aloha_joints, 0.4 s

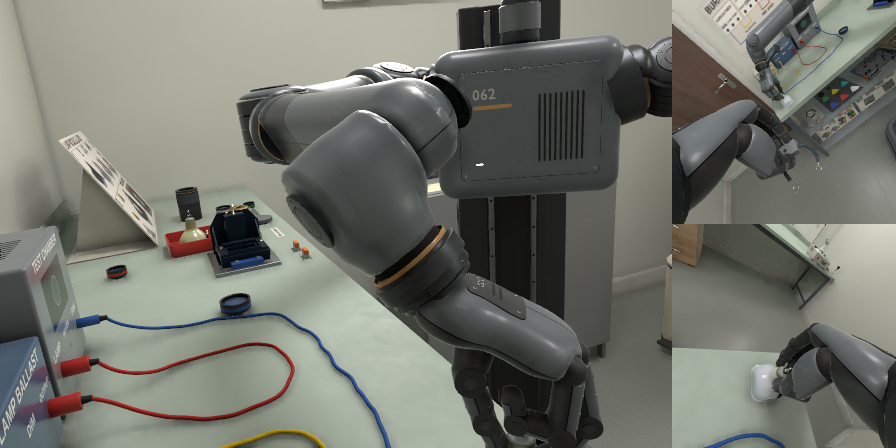R joints 77 47 -67 69 116 -67 -53, 669 -99 62, 0 0 -100, 10 99 0, 14, tips 17 31 123, 25 62 124, 6 60 125, -13 40 64. L joints 40 65 -2 114 101 -94 -15, 514 232 228, 0 -1 -100, -42 91 0, 15, tips 16 -30 123, 25 -61 125, 6 -62 124, -14 -43 56. Torso joints 580. Base. Camera 999 -151 322, -95 -19 -26, -17 98 -10
[0.690, 1.131, -0.043, 1.998, 1.763, -1.643, -0.261, 0.15, 0.016, -0.030, 0.123, 0.025, -0.061, 0.125, 0.006, -0.062, 0.124, -0.014, -0.043, 0.056, 1.350, 0.816, -1.163, 1.206, 2.025, -1.163, -0.919, 0.14, 0.017, 0.031, 0.123, 0.025, 0.062, 0.124, 0.006, 0.060, 0.125, -0.013, 0.040, 0.064, 0.580, 0.000, 0.000, 0.000]

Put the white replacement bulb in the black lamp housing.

[0.689, 1.132, -0.042, 1.999, 1.764, -1.643, -0.261, 0.01, 0.019, -0.049, 0.117, 0.025, -0.050, 0.121, 0.005, -0.055, 0.121, -0.013, -0.043, 0.056, 1.362, 0.822, -1.156, 1.210, 2.026, -1.177, -0.908, 0.00, 0.019, 0.045, 0.119, 0.025, 0.056, 0.122, 0.006, 0.051, 0.121, -0.013, 0.040, 0.060, 0.580, 0.000, 0.000, 0.000]
